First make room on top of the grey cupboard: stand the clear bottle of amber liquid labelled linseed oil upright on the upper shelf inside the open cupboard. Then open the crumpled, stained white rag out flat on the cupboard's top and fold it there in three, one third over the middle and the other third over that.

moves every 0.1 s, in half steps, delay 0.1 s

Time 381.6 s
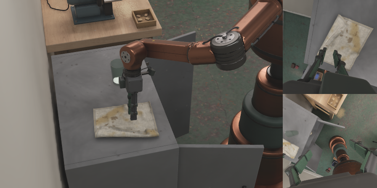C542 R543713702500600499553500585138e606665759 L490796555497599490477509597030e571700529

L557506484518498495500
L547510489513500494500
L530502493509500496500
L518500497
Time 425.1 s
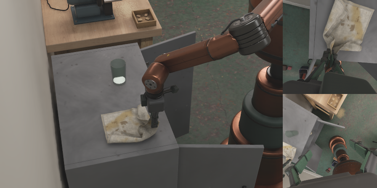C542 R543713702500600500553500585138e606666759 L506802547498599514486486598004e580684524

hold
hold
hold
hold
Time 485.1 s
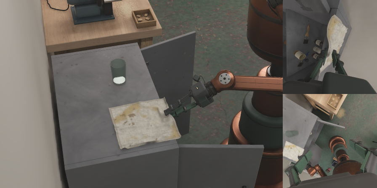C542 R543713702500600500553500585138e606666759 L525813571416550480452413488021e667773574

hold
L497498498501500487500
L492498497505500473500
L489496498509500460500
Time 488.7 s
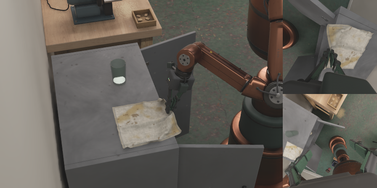C542 R543713702500600500553500585138e606666759 L522805570479598495405478477000e616763542

L470470495508500469500e402446471
L458466492507500471500e393424460
L444464491505500473500e390410464
L435470487505500477500e393404468
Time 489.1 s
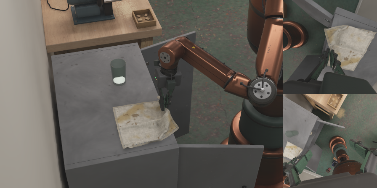C542 R543713702500600500553500585138e606666759 L515799569497600499403497476000e598752536

L429478486506500480500e399402476
L428490483506500480500e402408490
L426498482507500478500e402428513
L431514482506500475500
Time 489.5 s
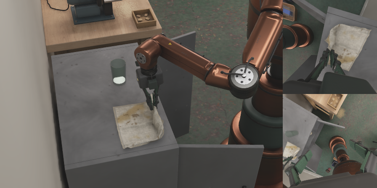C542 R543713702500600500553500585138e606666759 L501797566513599503404513477003e580736534

L433524486507500474500e403470557
L442534487507500474500e402476568
L452542486507500474500
L464550489505500477500
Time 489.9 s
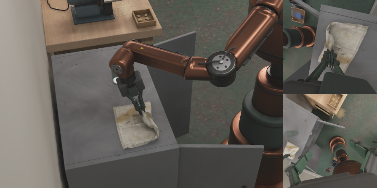C542 R543713702500600500553500585138e606665759 L492802563528596508407529477006e562731546

L474550493503500481500
L485544498502502485500
L491532499501502491500
L497520501
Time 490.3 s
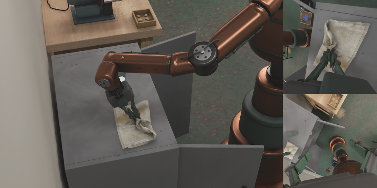C542 R543713702500600500553500585138e606665759 L488810562539591511411541479000e550732561

hold
hold
hold
hold
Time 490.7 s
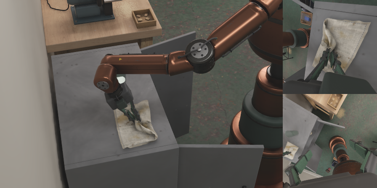C542 R543713702500600500553500585138e606665759 L488811562539591510411540479000e550732562

hold
hold
L502498501
L502500501498500499513
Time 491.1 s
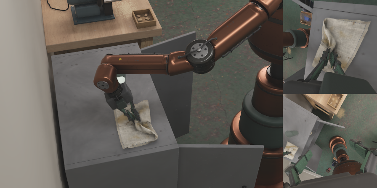C542 R543713702500600500553500585138e606665759 L488811562539592510411540479000e550732562

L499502502
hold
L497498501
L498494499
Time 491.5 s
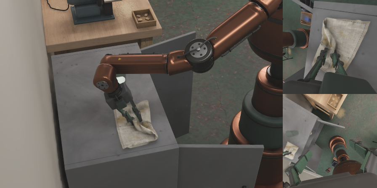C542 R543713702500600500553500585138e606665759 L487811562539591509411541479020e549732563

L497490498
L492484497
L488480497
L485474498
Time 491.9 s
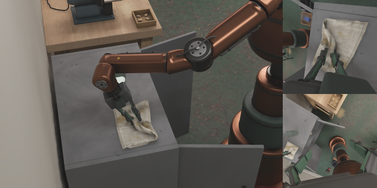C542 R543713702500600500553500585138e606665759 L486809562539591509411541478020e548731564

L487470499498500506500
L488464500496500514500
L492458497494500525500
L498452496492500531500
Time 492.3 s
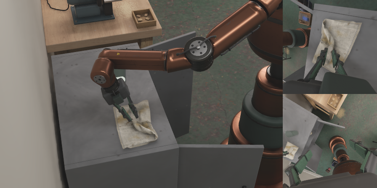C542 R543713702500600500553500585138e606665759 L483803561530595506408531478020e551730558

L500450496493500533500e572486401
L503454499494500536500
L503460502495500535500
L505470503495500530500
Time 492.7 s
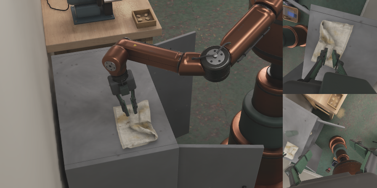C542 R543713702500600500553500585138e606666759 L484796561512599502403512477020e564727542

L503482502
hold
hold
L500500500500500500500
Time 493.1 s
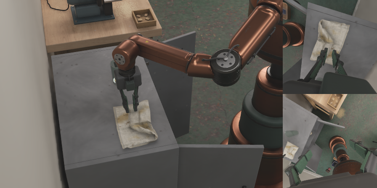C542 R543713702500600500553500585138e606666759 L484793561504600501403504477020e568727538

hold
hold
L503498502500504500492
L504498505500510500500
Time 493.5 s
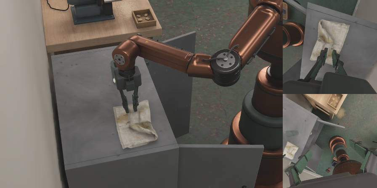C542 R543713702500600500553500585138e606666759 L484793561504600501403504477020e568727538

L504500505500518500500
L507500504500524500500
L508500505502532501500
L510500506502536501500
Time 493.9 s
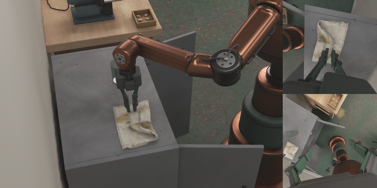C542 R543713702500600500553500585138e606666759 L485794562504600500401504491012e569726537

L509502508501538503500
L509502508499540502500
L509504508499540502500
L509502508502540501500
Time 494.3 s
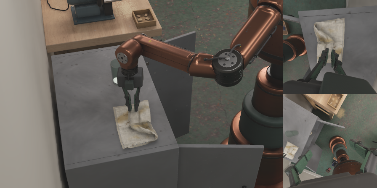C542 R543713702500600500553500585138e606666759 L486794563502600499401502515012e570725536

L510504506502540501500
L510504506502538501500
L508506505500538500500
L507506507500538500500
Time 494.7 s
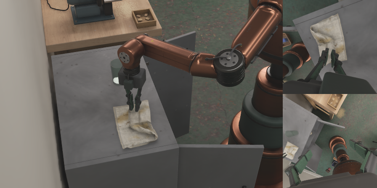C542 R543713702500600500553500585138e606666759 L488795564502600499409502541012e571724535

L507506507500540500500
L507506507501540503500
L508506505501540503500
L507506507501540503500
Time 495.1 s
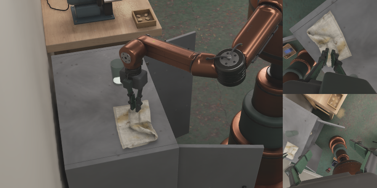C542 R543713702500600500553500585138e606666759 L489796565501600499420501559012e572723534

L510506506502538501500
L509506508500538500500
L507506507500538500500
L507504507500540500500
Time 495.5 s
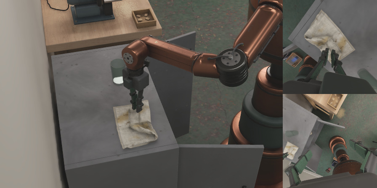C542 R543713702500600500553500585138e606666759 L490798567500600499436500577012e572722533

L507506507500540500500
L509506508500540500500
L509508508500540500500
L507508507500540500500
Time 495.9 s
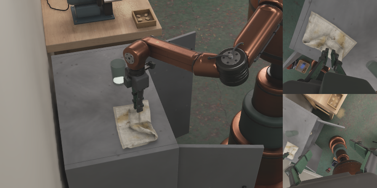C542 R543713702500600500553500585138e606666759 L491799568500600499457500590012e573722532

L507510507500538500500
L508512505500538500500
L508514505500538500500
L508516505500540500500
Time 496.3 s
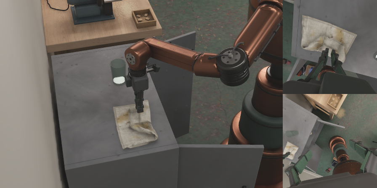C542 R543713702500600500553500585138e606666759 L492802569500600499483500598012e573721532

L507520507500540500500
L506524506500538500500
L504530505500534500500
L503536502500528500500
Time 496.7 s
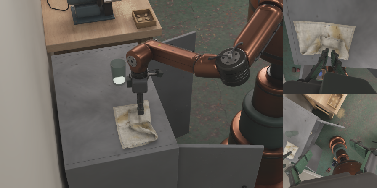C542 R543713702500600500553500585138e606666759 L493805570500600499503501600012e573722532

L503538502500520500500
L503532502499512502500
L502518501
hold
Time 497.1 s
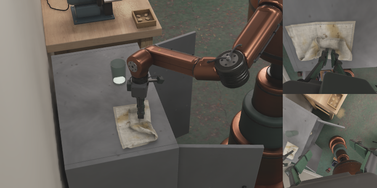C542 R543713702500600500553500585138e606666759 L493811570500600499513501599012e573725533

hold
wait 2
L500500500
L500502500
L502504501
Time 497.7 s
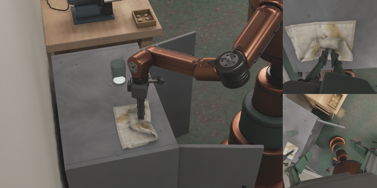C542 R543713702500600500553500585138e606666759 L493812570499600499513501599012e573725533

L502506501
L502506501
L500506500
L500506500
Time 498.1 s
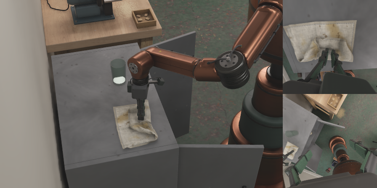C542 R543713702500600500553500585138e606666759 L493813570499600499513501599012e573726534

L502506501
L503506499
L502506497
L500506493500500500508
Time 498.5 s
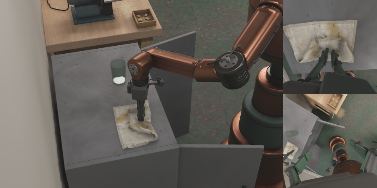C542 R543713702500600500553500585138e606666759 L493814570499600499513501599012e573726534

L499508490
L499506487500500500516
L500506486
L500508486500500500510
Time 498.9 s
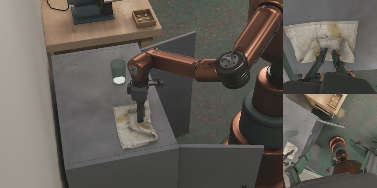C542 R543713702500600500553500585138e606666759 L493814568499600499513501599027e573726534

L500506486
L500508488498500499510
L500506488
L500506488498500499509
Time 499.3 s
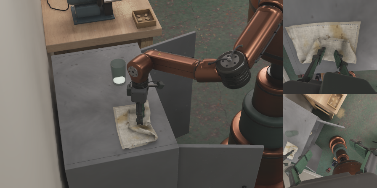C542 R543713702500600500553500585138e606666759 L493814566499600499513501599043e574726533

L500506488
L500506488500500500508
L500508488
L500506488500498500508
